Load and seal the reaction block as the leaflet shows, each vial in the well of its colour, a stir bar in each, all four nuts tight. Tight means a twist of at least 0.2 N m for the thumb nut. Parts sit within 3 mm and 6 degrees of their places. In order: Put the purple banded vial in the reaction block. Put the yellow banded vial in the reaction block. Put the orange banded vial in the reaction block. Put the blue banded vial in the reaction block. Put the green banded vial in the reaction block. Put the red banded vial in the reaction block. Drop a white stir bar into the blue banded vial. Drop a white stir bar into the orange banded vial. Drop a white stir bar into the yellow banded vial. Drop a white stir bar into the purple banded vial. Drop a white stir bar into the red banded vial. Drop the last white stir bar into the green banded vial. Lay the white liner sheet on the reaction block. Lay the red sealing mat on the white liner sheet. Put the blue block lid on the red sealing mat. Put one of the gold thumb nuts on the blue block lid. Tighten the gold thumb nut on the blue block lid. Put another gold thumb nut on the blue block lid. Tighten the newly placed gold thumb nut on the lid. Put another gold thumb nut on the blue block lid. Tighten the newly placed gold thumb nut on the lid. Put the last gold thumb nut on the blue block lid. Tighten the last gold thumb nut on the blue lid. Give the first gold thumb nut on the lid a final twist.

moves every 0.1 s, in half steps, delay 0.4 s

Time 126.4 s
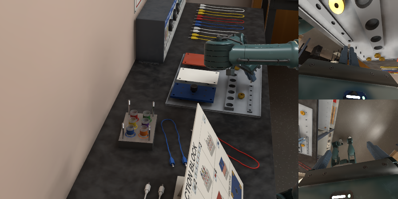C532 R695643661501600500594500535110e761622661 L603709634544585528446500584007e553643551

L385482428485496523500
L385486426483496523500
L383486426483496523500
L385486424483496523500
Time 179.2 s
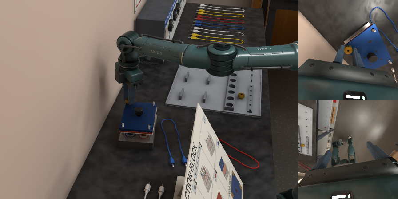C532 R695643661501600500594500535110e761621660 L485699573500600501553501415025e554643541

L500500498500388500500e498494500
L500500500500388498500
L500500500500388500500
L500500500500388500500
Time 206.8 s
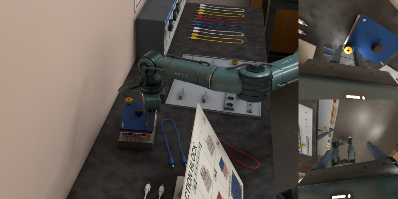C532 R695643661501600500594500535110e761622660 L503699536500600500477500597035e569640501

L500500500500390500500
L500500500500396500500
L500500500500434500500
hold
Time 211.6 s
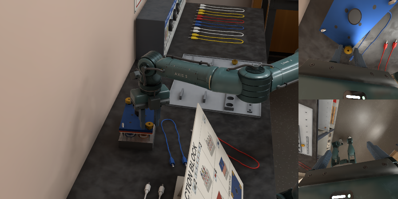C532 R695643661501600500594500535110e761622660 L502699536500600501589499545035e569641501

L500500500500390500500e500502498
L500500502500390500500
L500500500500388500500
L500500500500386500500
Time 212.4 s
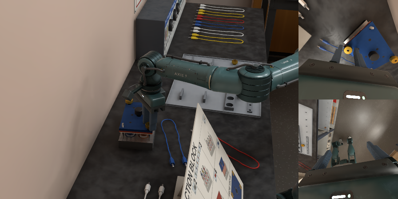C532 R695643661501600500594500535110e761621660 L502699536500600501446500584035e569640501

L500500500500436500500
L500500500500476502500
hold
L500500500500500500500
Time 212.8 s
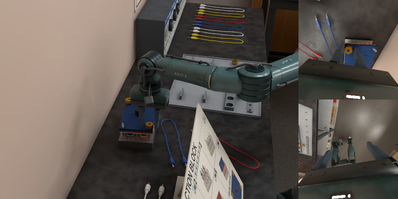C532 R695643661501600500594500535110e761621660 L502699536501600501401501516035e569640501

hold
L500500500500508500484e498508498
L500500500500546500500e500508500
L500500500500588500500
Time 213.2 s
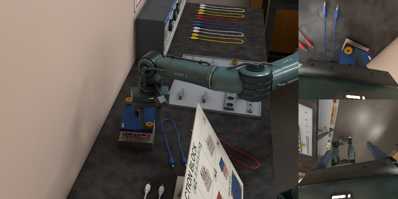C532 R695643661501600500594500535110e761621660 L502699536500600501401500487035e569640501

L500500500498608500500
L500500500500612500500
L500500500500614500500
L500500500500612500500e500504498
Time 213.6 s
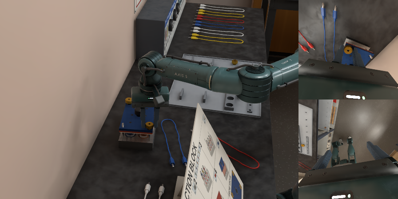C532 R695643661501600500594500535110e761621660 L502699536500600501400500501026e569641501

L500500500500610500500
L500500500500612500500
L500500500498612500500
L500500500498612500500e498504500
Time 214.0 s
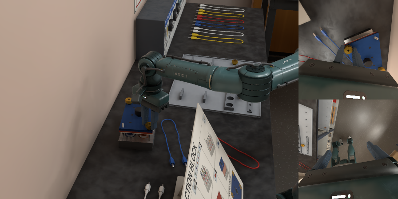C532 R695643661501600500594500535110e761621660 L502699536500600501433499574025e569640501

L498500500500612500500
L500500500500610500500
L500500502500612500500
L500500502500614500500
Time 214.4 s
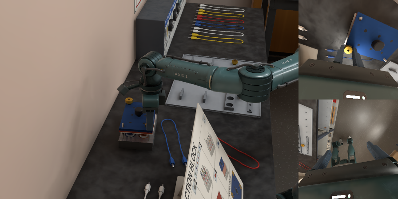C532 R695643661501600500594500535110e761621660 L503699536500600501509499600025e569640501

L500500502500612500500e498506500
L500500502500610500500
L500500502500610500500
L500500502500612500500
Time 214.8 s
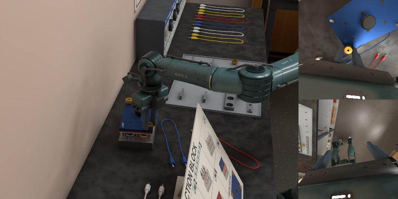C532 R695643661501600500594500535110e761622660 L502700536500600501580499560025e569640501

L500500502500614500500
L500500502500612500500e500504498
L500500502500610500500
L500500502500610500500
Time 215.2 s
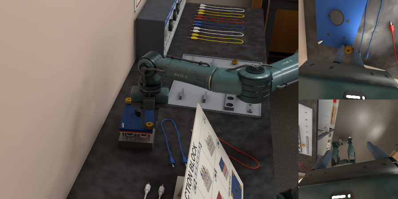C532 R695643661501600500594500535110e761622660 L502700536500600501598500482025e569641501

L502500502500612500500
L502500502500598500500
L502500500500520500500e500504498
L502500500500438500514
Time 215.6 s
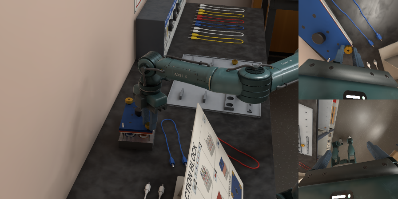C532 R695643661501600500594500535110e761622660 L502700536500600501553501415025e569641501

L502500500500396500510
L500500500500386500500
L500500500500388500500e498504500
L500500500500386500500
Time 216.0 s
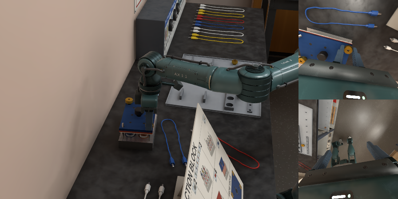C532 R695643661501600500594500535110e761622660 L502700536500600501500501400025e569641501

L500500500500386500500
L500500498500388500500
L500500500502390500500
L500500500502390500500e500504498
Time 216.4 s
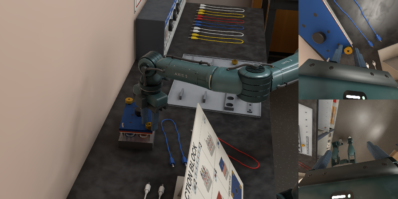C532 R695643661501600500594500535110e761622660 L503700536500600501572500430035e569641501

L500500500500388500500
L500500500500388500500
L500500500500390500500
L500500500500390500500e498502500
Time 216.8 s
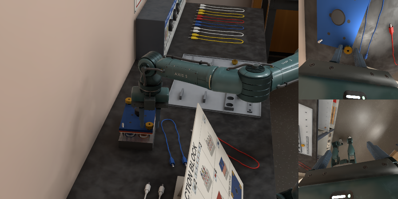C532 R695643661501600500594500535110e761622660 L503700536500600501600500507035e569640501

L500500500500388500500
L500500500500388500500
L500500500500388500500
L500500500502388500500e498504502
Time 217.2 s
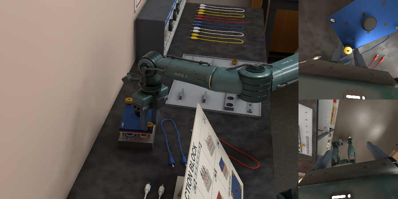C532 R695643661501600500594500535110e761622660 L503700536500600501562499578035e569640501

L500500500502388500500
L500500500500388500500
L500500500500388500500
L500500502500388500500e498502500
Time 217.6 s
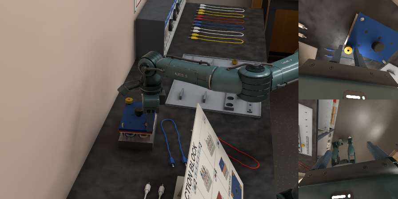C532 R695643661501600500594500535110e761622660 L502700536500600500483500599035e569640501

L500500500500388500500
L500500500500396500500
L500500500500434500500
hold
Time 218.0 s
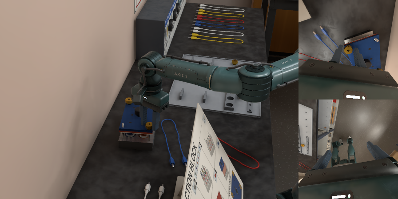C532 R695643661501600500594500535110e761622660 L502700536501600501416500554035e569640501

hold
hold
L500500500500546500477
L500500500500592500500e500506498
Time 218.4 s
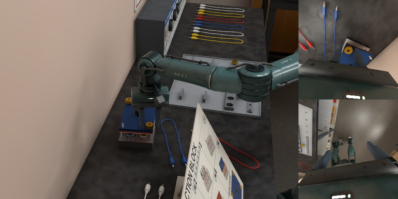C532 R695643661501600500594500535110e761622660 L502700536501600501401501487035e569640501

L500500500500610500500
L500500500500612500500
L500500500500612500500
L500500500500612500500
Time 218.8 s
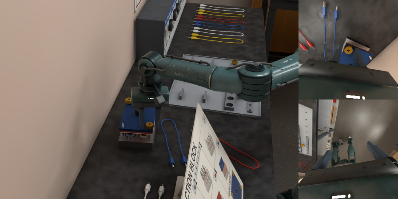C532 R695643661501600500594500535110e761622660 L502700536501600501400501499035e569640501

L500500500500610500500e500504498
L498500500500610500500
L498500500500612500500
L498500500500612500500
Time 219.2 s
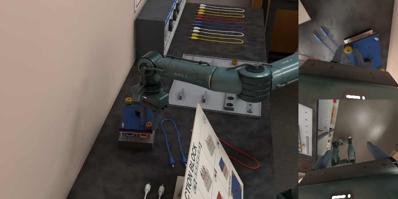C532 R695643661501600500594500535110e761622660 L502700536500600501431500573027e569640501

L498500500500612500500e500502498
L498500502500612500500
L498500502500612500500
L500500502500612502500e502502496
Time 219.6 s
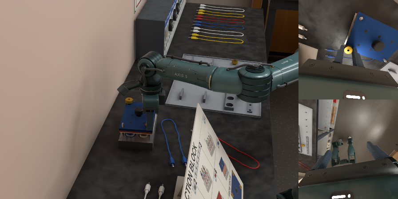C532 R695643661501600500594500535110e761622660 L503700536501600501508499600025e569640501

L500500502500612500500
L500500502500612500500
L500500502500612500500
L500500502500610500500e500504498
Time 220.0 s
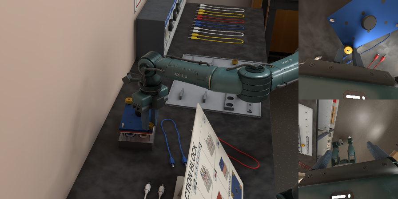C532 R695643661501600500594500535110e761621660 L503700536501600501579499562025e569640501

L500500502500612500500
L500500502500612500500
L500500502500612500500
L502500502500612500500e498504500
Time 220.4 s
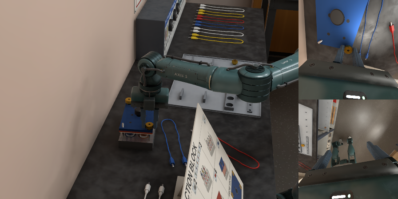C532 R695643661501600500594500535110e761622660 L502700536500600501599500483025e569640501

L502500502500612500500
L502500502500598500514
L502500500500524500510
L500500500500444500500
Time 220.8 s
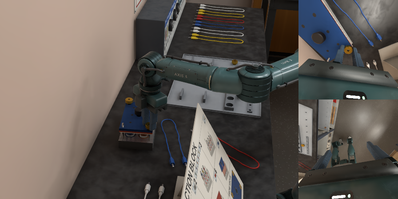C532 R695643661501600500594500535110e761622660 L502700536500600501554501416025e569640501

Re500500502 L500500498500406500500e500504500
L500500500500398500500
L500500500500398500500
L500502500500398500500
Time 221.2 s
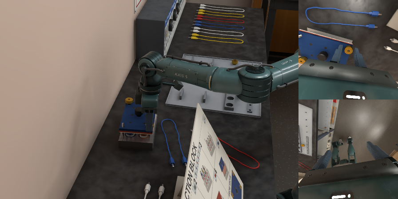C532 R695643661501600500594500535110e761622660 L503700536500600501500501400035e569641501

L500500500500398500500
L500500500500400500500e500502498
L500500500500400500500
L500500500500414500477
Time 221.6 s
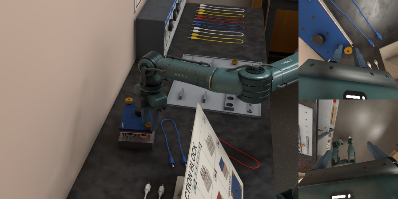C532 R695643661501600500594500535110e761622661 L503700536500600501566500425035e569641501

L500500500500482500500
L500500500500558500500
L500500500500594500500e500504498
L500500500500602498500
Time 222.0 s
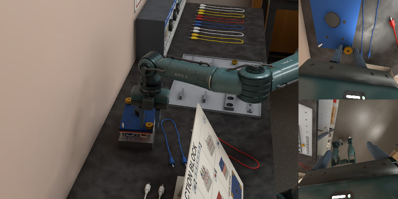C532 R695643661501600500594500535110e761622661 L502700536500600501600500491035e569641501

L500500500500602498500
L500500500500600500500
L500500500500602500500e500504498
Re504494498 L500500500500602500500
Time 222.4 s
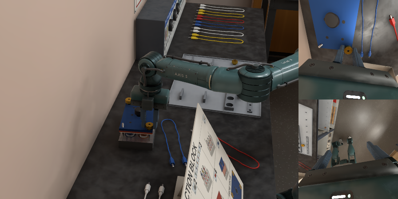C532 R695643661501600500594500535110e761622661 L502700536500600501595500470025e569641501

L500500500500600500500
L500500500500586500514
L500500500500518500510e500504498
L500500500500444500500
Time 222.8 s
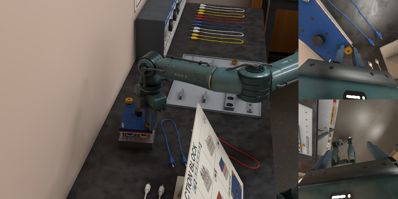C532 R695643661501600500594500535110e760622661 L502700536501600501548500412025e569641501

L500500500500406500500
L500498500500398500500
L500500500500398500500e500504498
L500500500500398500500
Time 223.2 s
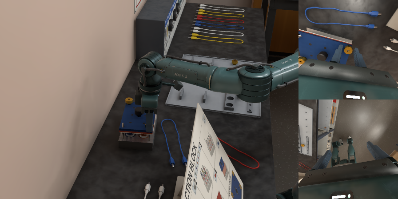C532 R695643661501600500594500535110e761621660 L502700536500600501500501400035e569641501

L500500500500400500500
L500500500500398500500
L500500500500400500500
L500500500500408500500e500504498
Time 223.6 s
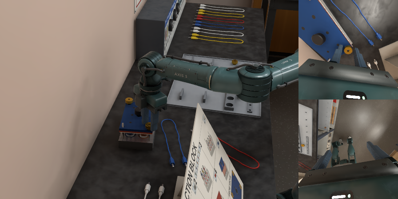C532 R695643661501600500594500535110e761621660 L502700536500600501567500426035e569641501

L500500500500440500500
hold
hold
hold
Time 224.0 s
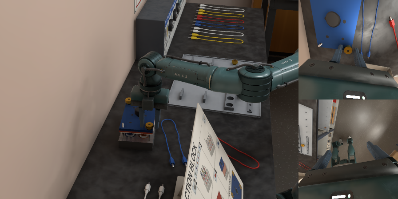C532 R695643661501600500594500535110e761621660 L502700536500600501600500491035e569640501

L500500500500542500477
L500500500500584500500
L500500500500602500500
L500500502500600500500
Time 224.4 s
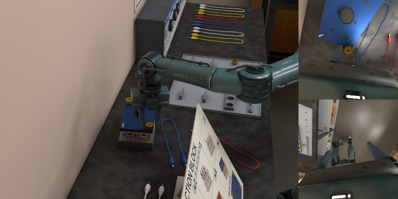C532 R695643661501600500594500535110e761621660 L502700536500600501598499518035e569641501

L500500502500600500500e500504498
L500500502500598500500
L500500502500574500500
L500500502500550500500
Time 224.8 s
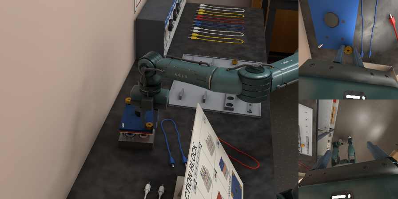C532 R695643661501600500594500535110e761621660 L502700536500600501595500469024e569641501

L500500502500538500500
L500500500500534500500
L500500500500534500500
L500500500500498500500
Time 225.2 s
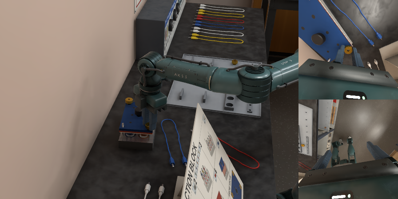C532 R695643661501600500594500535110e761621660 L502700536500600501556500417023e569641501

hold
L500500500500490500500
hold
hold
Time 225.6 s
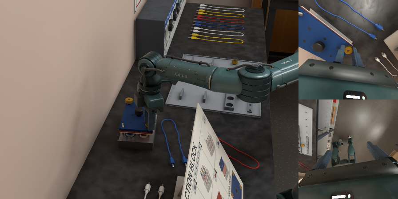C532 R695643661501600500594500535110e761621660 L502700536500600501532501405023e569641501

L500500500500516500500
L500500500500536500500
L500500500500544500500
L500500502500542500500
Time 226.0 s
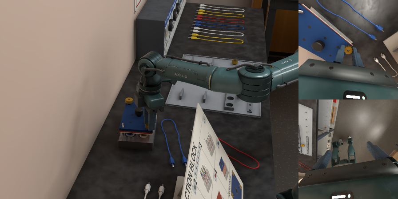C532 R695643661501600500594500535110e761621660 L502700536500600501538500408023e569640501

L500500502500528500500
hold
hold
hold
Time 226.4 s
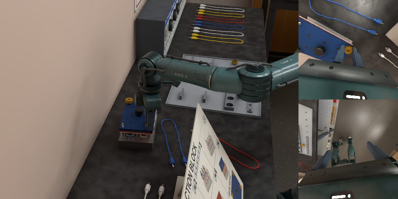C532 R695643661501600500594500535110e761621660 L502700536500600501516501401023e569640501

hold
L500500500500472500514
L500500500500440500512
L500500500500426500500
L500500500500426500500e498506500
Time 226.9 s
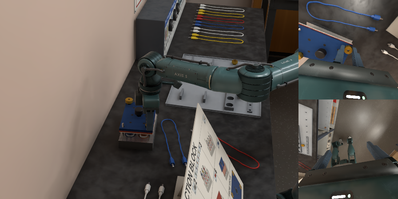C532 R695643661501600500594500535110e761621660 L502700536500600501508501400023e569640501

L500500500500428500500
L500500500500428500500
L500500500500426500500
L500500500500436500477
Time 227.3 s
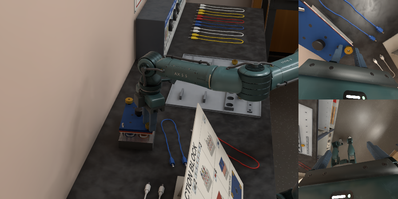C532 R695643661501600500594500535110e761621660 L502700536500600501548500412035e569640501

L500500500500490500500
L500500500500546500500
L500500500500574500500
L500500500500572500500e500506498
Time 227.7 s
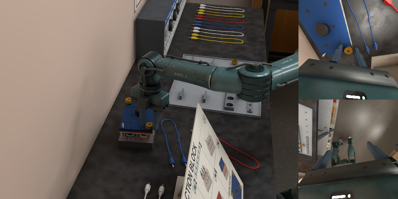C532 R695643661501600500594500535110e761621660 L502700536500600501586500450035e569640501

L500500500500546500500
hold
hold
hold
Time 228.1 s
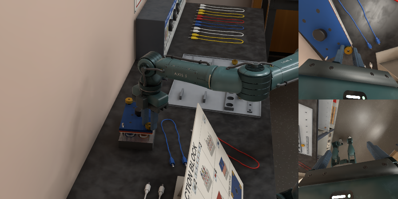C532 R695643661501600500594500535110e761621660 L503700536501600501566500425025e569640501

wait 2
L500500502500470500514
L500500502502440500510
L500500500500428500500
L500500498500426500500
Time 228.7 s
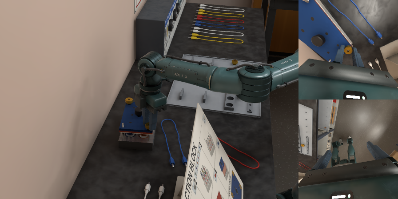C532 R695643661501600500594500535110e761621660 L502700536501600501556500417025e569641501

L500500498500426500500
L500500498500426500500
L500498500500426500500e500508498
L500498500500436500477
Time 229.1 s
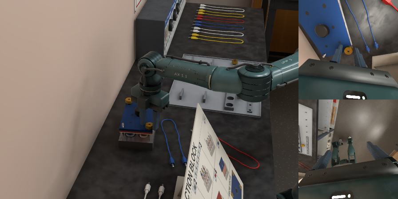C532 R695643661501600500594500535110e761621660 L502700536501600501585500447035e569640501

L500500500500480500500
L500502500500528500500
L500500500500552500500
L500500500500556500500
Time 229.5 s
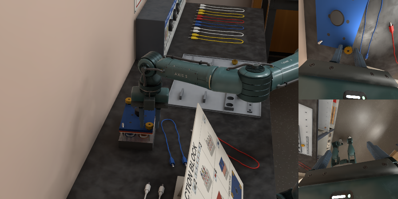C532 R695643661501600500594500535110e761621660 L502700536500600501600500500035e569640501

L500500500500556500500
L500500500500554500500
L500500500500532500500
L500500500500512500500
